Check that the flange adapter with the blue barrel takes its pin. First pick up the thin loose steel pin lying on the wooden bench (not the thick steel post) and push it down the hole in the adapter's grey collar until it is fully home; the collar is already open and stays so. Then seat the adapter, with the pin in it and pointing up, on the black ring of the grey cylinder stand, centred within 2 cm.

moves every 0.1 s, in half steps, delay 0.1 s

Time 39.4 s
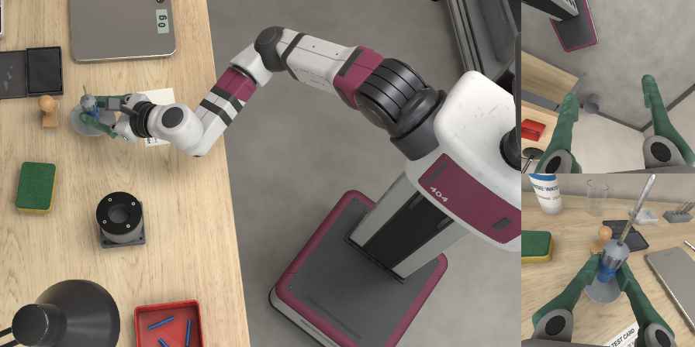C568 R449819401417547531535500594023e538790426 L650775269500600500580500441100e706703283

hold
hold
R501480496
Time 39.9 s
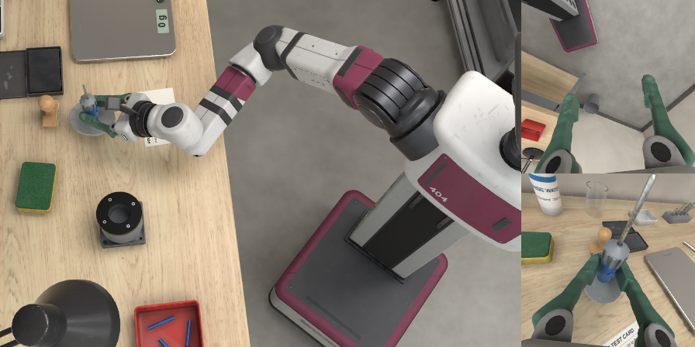C568 R449816401417547530535500594023e537787428 L650775269500600500580500441100e706703283

R518446455
R521454439
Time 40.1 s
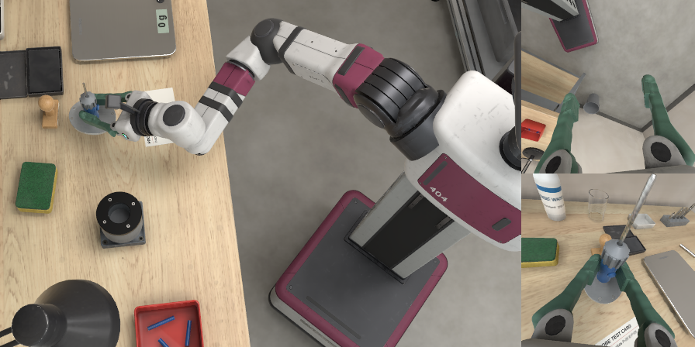C568 R450810397417547530534500594023e534786426 L650775269500600500580500441100e706703283

R523464432
R526474429
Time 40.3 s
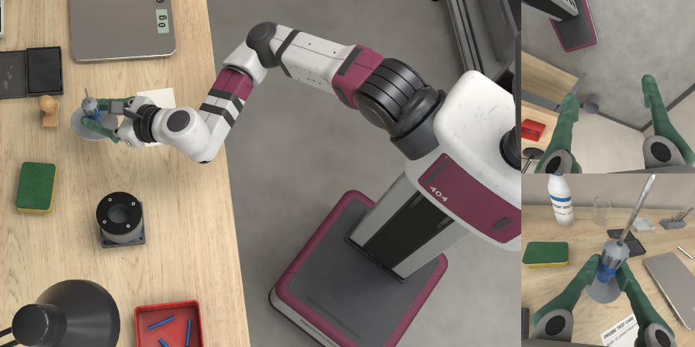C568 R453805390417547530535500594023e533790421 L650775269500600500580500441100e706703283

R527482427
R527488425
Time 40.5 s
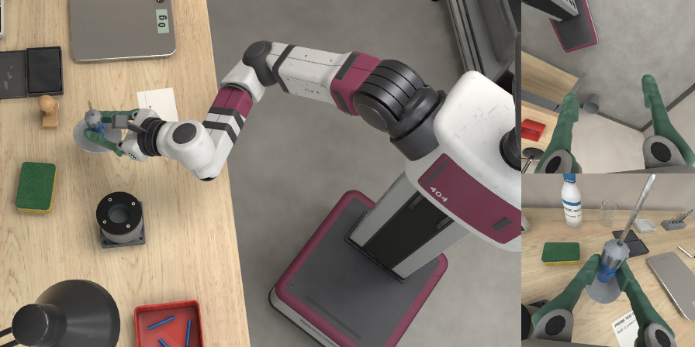C568 R456803382417547531535500594023e533797411 L650775269500600500580500441100e706703283

R529490425
R529494425
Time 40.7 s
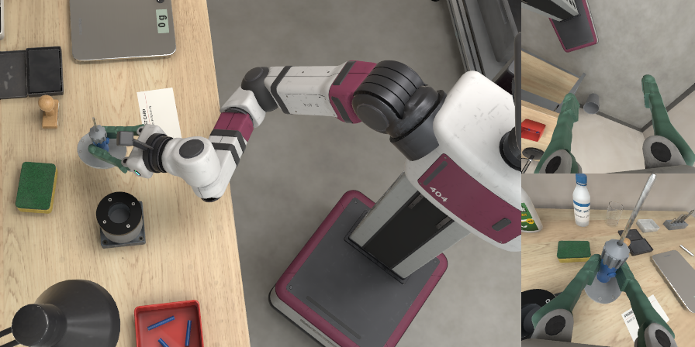C568 R459802374417547531535500594023e534804400 L650775269500600500580500441100e706703283

R529498427
R529500427
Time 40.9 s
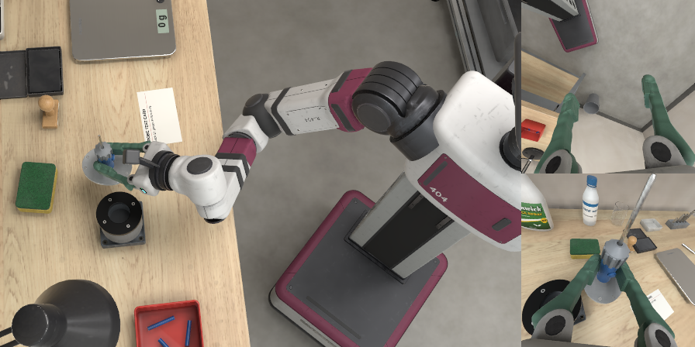C568 R462801365417547531535500594023e537808389 L650775269500600500580500441100e706703283

R527502427
R523504438
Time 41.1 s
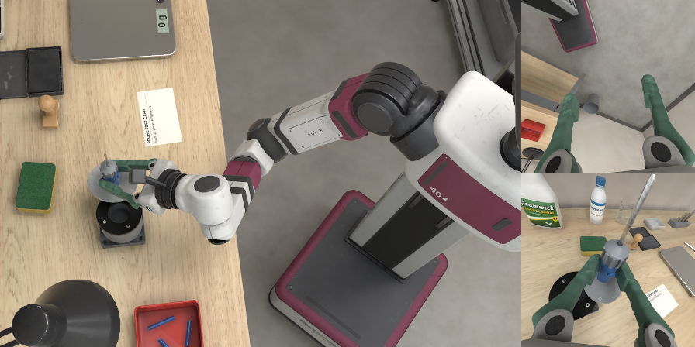C568 R465801357417547531535500594023e540810378 L650775269500600500580500441100e706703283

R519506453
R510512476
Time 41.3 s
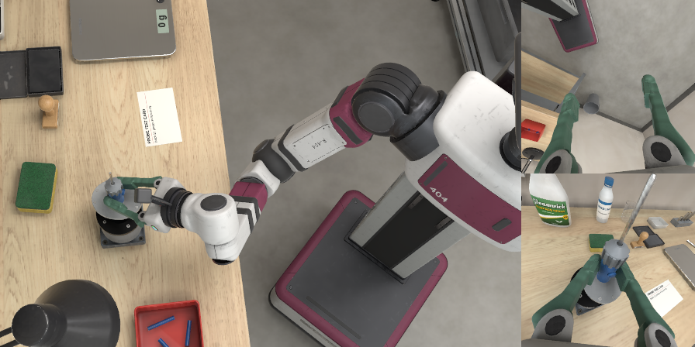C568 R467802351417547531535500594023e542811372 L650775269500600500580500441100e706703283

R502520494
R499520502
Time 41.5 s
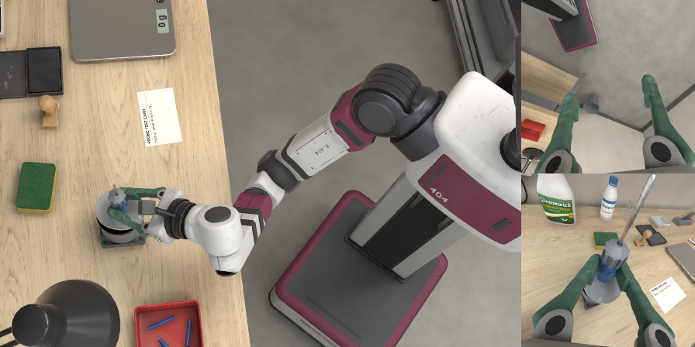C568 R468804348417547531535500594023e544812372 L650775269500600500580500441100e706703283

R499514502
R500506500
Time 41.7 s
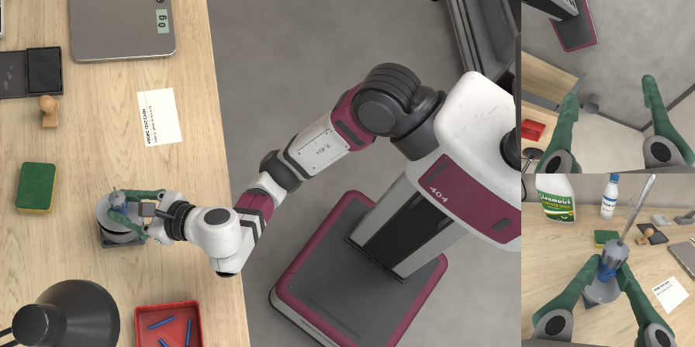C568 R468806349417547531535500594023e544812372 L650775269500600500580500441100e706703283

hold
hold
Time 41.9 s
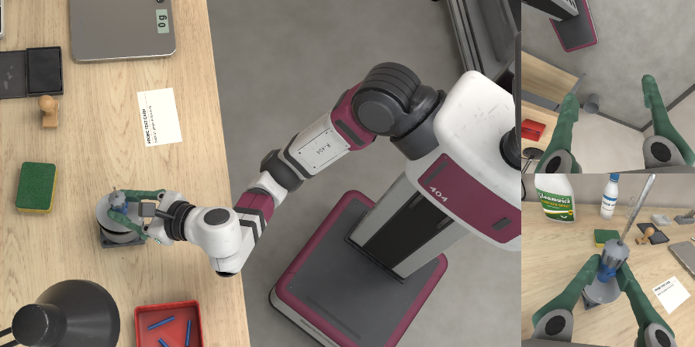C568 R468806349417547531535500594023e545812372 L650775269500600500580500441100e706703283

hold
R499502502501500498523
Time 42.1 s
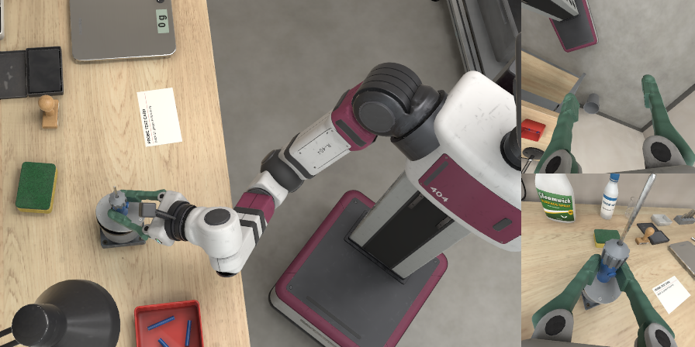C568 R468806349417547531535500594023e544812372 L650775269500600500580500441100e706703283

hold
hold
R499502502500500500500
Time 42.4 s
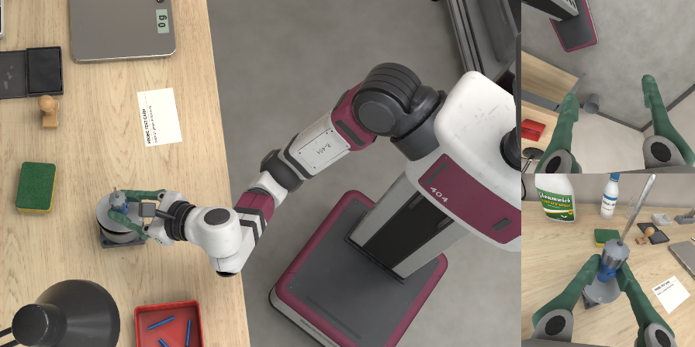C568 R468806349417547531535500594023e544812372 L650775269500600500580500441100e706703283

hold
R500500500
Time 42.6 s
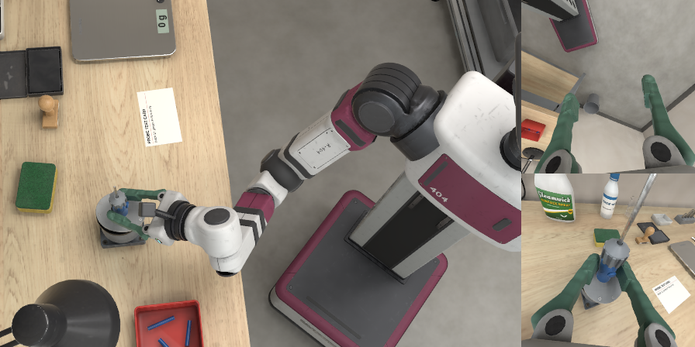C568 R468806349417547531535500594036e545813372 L650775269500600500580500441100e706703283

hold
hold
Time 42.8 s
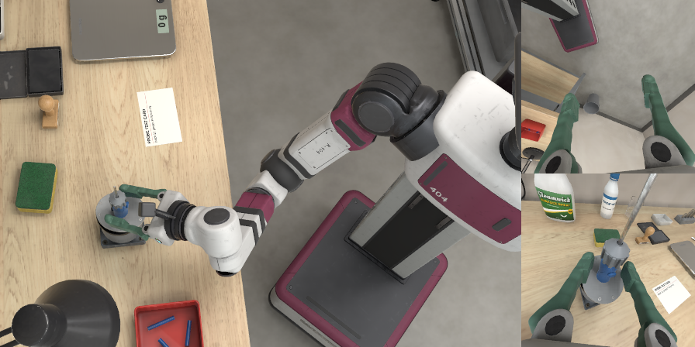C568 R468806349417547531535500594046e545813372 L650775269500600500580500441100e706703283

R503498499500500500514
R519494493
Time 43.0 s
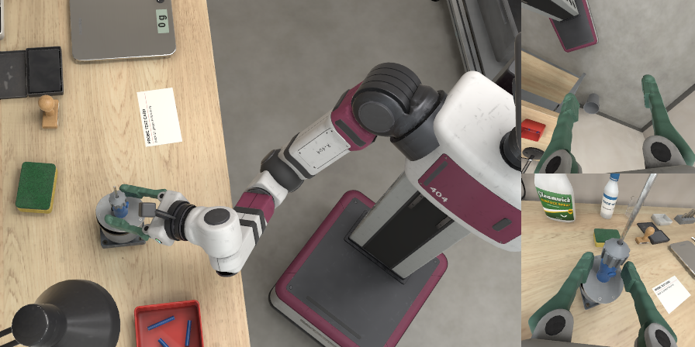C568 R468806349417547531535500594046e545813372 L650775269500600500580500441100e706703283

R542488486
R561482477
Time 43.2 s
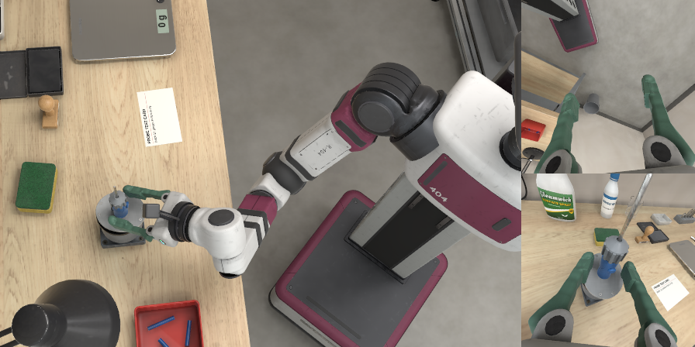C568 R473805347417547530535500594048e548814369 L650775269500600500580500441100e706703283

R571480474
R559484478
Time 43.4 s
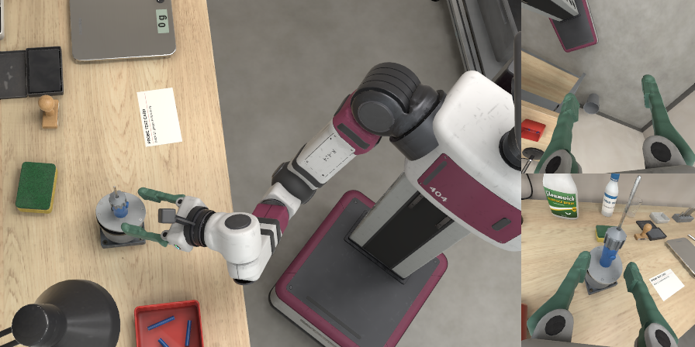C568 R480803344417547530534500594060e554815364 L650775269500600500580500441100e706703283

R540490487
R518496495
